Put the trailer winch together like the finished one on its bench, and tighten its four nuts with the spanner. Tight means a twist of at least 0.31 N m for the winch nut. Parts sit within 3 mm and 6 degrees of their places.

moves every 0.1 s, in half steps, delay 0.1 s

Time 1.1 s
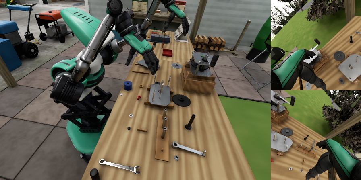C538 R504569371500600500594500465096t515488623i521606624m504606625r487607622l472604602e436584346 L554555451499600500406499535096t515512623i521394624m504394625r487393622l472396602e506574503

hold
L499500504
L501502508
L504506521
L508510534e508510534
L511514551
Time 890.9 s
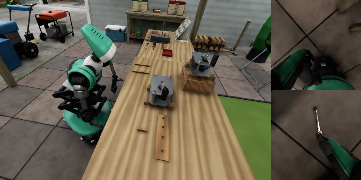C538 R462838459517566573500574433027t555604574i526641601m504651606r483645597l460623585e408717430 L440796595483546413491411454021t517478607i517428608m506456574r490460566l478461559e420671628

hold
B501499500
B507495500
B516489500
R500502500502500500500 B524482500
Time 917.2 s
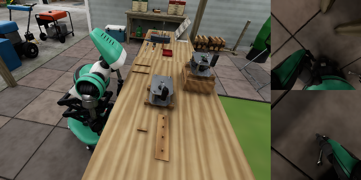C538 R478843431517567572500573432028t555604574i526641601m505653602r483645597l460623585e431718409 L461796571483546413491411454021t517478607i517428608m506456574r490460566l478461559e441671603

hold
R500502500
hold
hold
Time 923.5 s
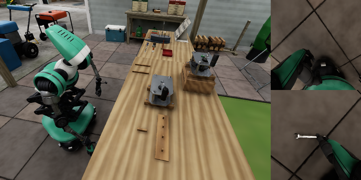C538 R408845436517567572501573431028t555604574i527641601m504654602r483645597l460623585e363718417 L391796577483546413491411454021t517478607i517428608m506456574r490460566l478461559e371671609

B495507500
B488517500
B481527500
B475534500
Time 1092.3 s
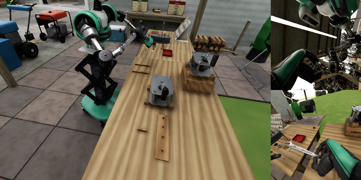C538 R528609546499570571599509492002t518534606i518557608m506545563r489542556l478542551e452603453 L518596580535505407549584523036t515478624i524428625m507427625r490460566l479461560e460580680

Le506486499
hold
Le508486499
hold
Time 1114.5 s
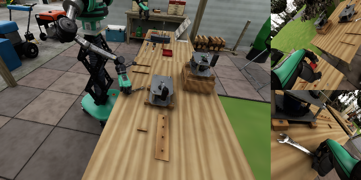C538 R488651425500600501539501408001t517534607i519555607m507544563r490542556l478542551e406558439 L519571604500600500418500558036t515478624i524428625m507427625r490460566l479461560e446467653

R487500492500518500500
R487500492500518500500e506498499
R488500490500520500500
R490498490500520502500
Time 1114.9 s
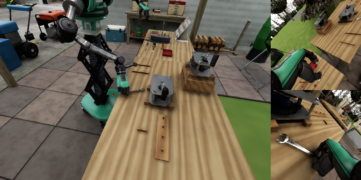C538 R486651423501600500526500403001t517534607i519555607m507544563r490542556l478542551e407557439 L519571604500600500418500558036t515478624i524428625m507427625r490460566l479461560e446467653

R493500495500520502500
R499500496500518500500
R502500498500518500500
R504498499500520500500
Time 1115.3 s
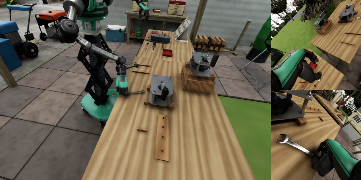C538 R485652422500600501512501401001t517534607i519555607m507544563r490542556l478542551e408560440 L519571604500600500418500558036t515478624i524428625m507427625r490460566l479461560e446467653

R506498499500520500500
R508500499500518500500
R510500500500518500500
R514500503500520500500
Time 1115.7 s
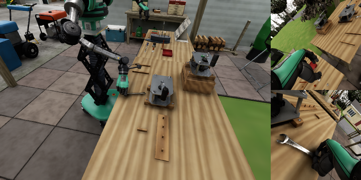C538 R486652421500600501500501400001t517534607i519555607m507544563r490542556l478542551e410562441 L519571604500600500418500558036t515478624i524428625m507427625r490460566l479461560e446467653

R520500504498520500500
R523500508500518500500
R523498508500514500500t502506497i501496498m500501499r500501499
R519500508500512502500
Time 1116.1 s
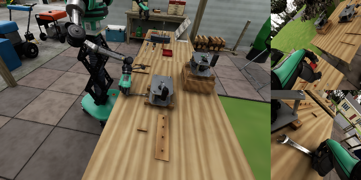C538 R491652423500600501486501401001t517534607i519555607m507545563r490543556l478542551e416567445 L519571604500600500418500558036t515478624i524428625m507427625r490460566l479461560e446467653

R513500504498508502500
R508500503500506500500
hold
R502500500
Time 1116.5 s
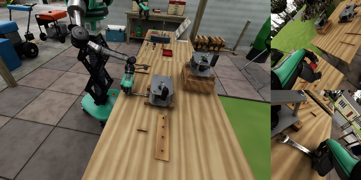C538 R493651423500600500481500402001t518534607i519555607m507545562r490543556l478542551e419569447 L519571604500600500418500558036t515478624i524428625m507427625r490460566l479461560e446467653

hold
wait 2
R504500499
R509500496
R513500496500502500500
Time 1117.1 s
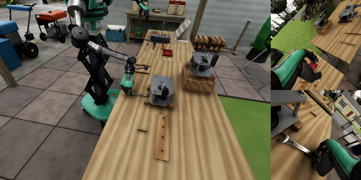C538 R493652423500600500481500402001t518534607i519555607m507545562r490543556l478542551e419569447 L519571604500600500418500558036t515478624i524428625m507427625r490460566l479461560e446467653

R513500496
R513500496500502500500
R511500496498502500500
R511500496
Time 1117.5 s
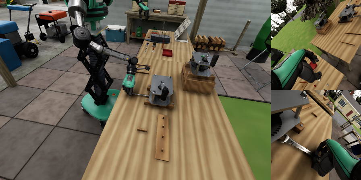C538 R496652422500600501480501402001t518534607i519555607m507545562r490543556l478542551e422570448 L519571604500600500418500558036t515478624i524428625m507427625r490460566l479461560e446467653

R511500496500502500500
R513500496
R513500496500502500500
R511500494
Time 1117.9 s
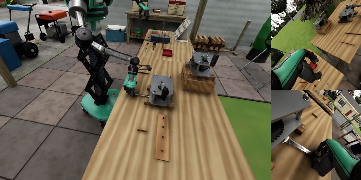C538 R498652422500600501479501402001t518534607i519555607m507545562r490543556l478542551e424571449 L519571604500600500418500558036t515478624i524428625m507427625r490460566l479461560e446467653

R511500496500502500500
R511500496500504500500
R513500496
R511500496i500497499
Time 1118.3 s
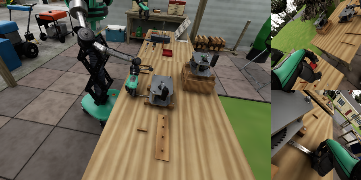C538 R500652421500600500477500403001t518534607i519555607m507545562r490543556l478542551e427571451 L519571604500600500418500558036t515478624i524428625m507427625r490460566l479461560e446467653

R511500498
R511500498
R513500498
R513500498
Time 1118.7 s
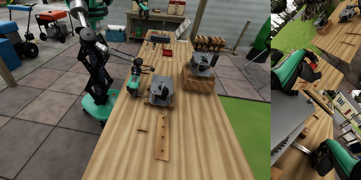C538 R503652420500600500477500403001t518534606i519555608m507545562r490543556l478542551e429572452 L519571604500600500418500558036t515478624i524428625m507427625r490460566l479461560e446467653

R513500498
R513500498
R511500496
R511500498
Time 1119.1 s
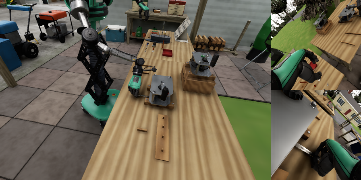C538 R505652420500600500477500403001t518534606i519555608m507545562r490543556l478542551e432572454 L519571604500600500418500558036t515478624i524428625m507427625r490460566l479461560e446467653

R511500498
R513500498
R513498496
R513498498
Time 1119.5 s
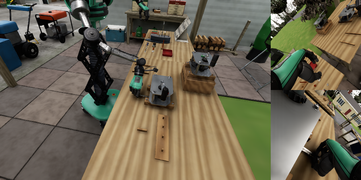C538 R507652419500600500477500403001t518534606i519555608m507545562r490543556l478542551e434572455 L519571604500600500418500558036t515478624i524428625m507427625r490460566l479461560e446467653

R513500498
R513500498
R513500496
R513500498
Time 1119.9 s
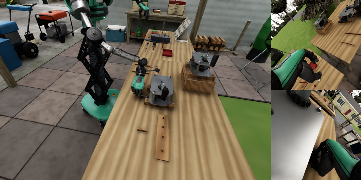C538 R510652419500600500477500403001t518534606i519555608m507545562r490543556l478542551e438572457 L519571604500600500418500558036t515478624i524428625m507427625r490460566l479461560e446467653

R513500498
R511500498
R513500498
R513498498
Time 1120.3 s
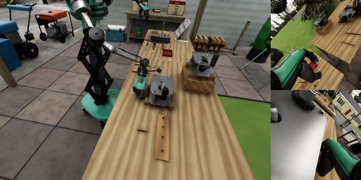C538 R512652418500600500477500403001t518534606i519555608m507545562r490543556l478542551e440572458 L519571604500600500418500558036t515478624i524428625m507427625r490460566l479461560e446467653

R513498496
R511500496
R513500498
R513498498
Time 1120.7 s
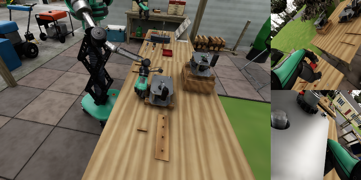C538 R515652418500600500477500403001t518534606i519556608m507545562r490543556l478542551e444571460 L519571604500600500418500558036t515478624i524428625m507427625r490460566l479461560e446467653

hold
hold
hold
hold
R500500502500496500500
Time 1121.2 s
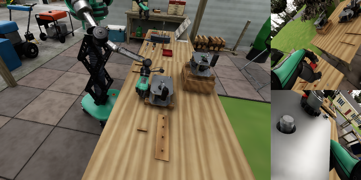C538 R517651417500600500477500403001t518534606i519556608m507545562r490543556l478542551e446571461 L519571604500600500418500558036t515478624i524428625m507427625r490460566l479461560e446467653

R500500502500492500500
R500500502500492500500
R500500502500492500500
R500500502500490500500
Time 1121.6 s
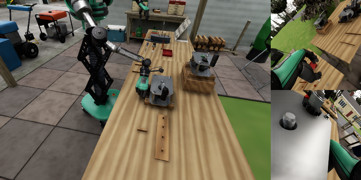C538 R517652418500600500481500402001t518534607i519556608m507545562r490543556l478542551e444571460 L519571604500600500418500558036t515478624i524428625m507427625r490460566l479461560e446467653

R500500502500490500500
R500500502500492500500
R502500502500492500500
R500500502500492500500
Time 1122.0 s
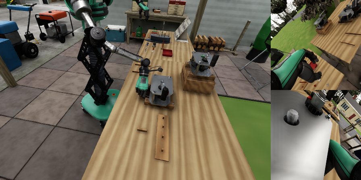C538 R517652418500600500487500401001t518534607i519556608m507545562r490543556l478542551e442571459 L519571604500600500418500558036t515478624i524428625m507427625r490460566l479461560e446467653

R500500502500490500500
R500500502500490500500
R499500504500492500500
R499500504500492500500
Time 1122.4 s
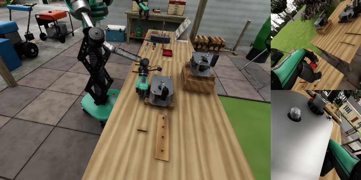C538 R517652418500600500494500400001t518534607i519556608m507545562r490543556l478542551e440571458 L519571604500600500418500558036t515478624i524428625m507427625r490460566l479461560e446467653

R502500502500490500500
R502500502500490500500t499506497i501496498e492494488
R502500502500492500500
R500500498500502500500
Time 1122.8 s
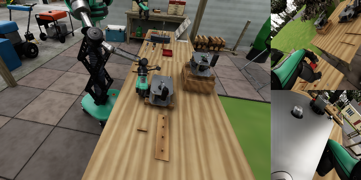C538 R516652419500600500500500400001t518534607i519556608m507545562r490543556l478542551e438571456 L519571604500600500418500558036t515478624i524428625m507427625r490460566l479461560e446467653

hold
hold
hold
hold
hold
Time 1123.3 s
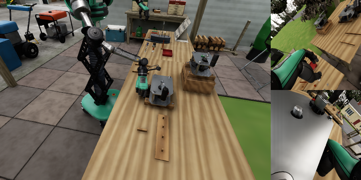C538 R516652419500600500498500400001t517534606i519556608m507545562r490543556l478542551e438571456 L519571604500600500418500558036t515478624i524428625m507427625r490460566l479461560e446467653

R500500498
R496500501502496500500
R493500505502492500500
R491500506500490500500
R491498506500490500500e481504494
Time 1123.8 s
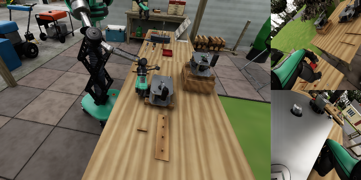C538 R515652420500600500503500400001t517535606i519556608m507545562r490543556l478542551e436571454 L519571604500600500418500558036t515478624i524428625m507427625r490460566l479461560e446468653

R489500504500492500500
R491500504500492500500
R489500502500492500500
R488500500500492500500
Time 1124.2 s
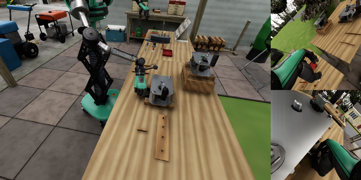C538 R513651421500600500508500400001t518534607i519556608m507545562r490543556l478542551e432571453 L519571604500600500418500558036t515478624i524428625m507427625r490460566l479461560e446467653

R489500496500492500500
R489500496502492500500
R489500494502492500500
R489500494500492500500
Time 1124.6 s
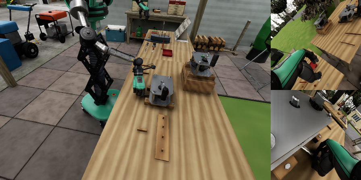C538 R511651420500600501513501401001t518534607i519556608m507545562r490543556l478542551e429570451 L519571604500600500418500558036t515478624i524428625m507427625r490460566l479461560e446467653

R489500496500494500500
R487498496500494500500
R489498496500494500500
R489498496500494500500
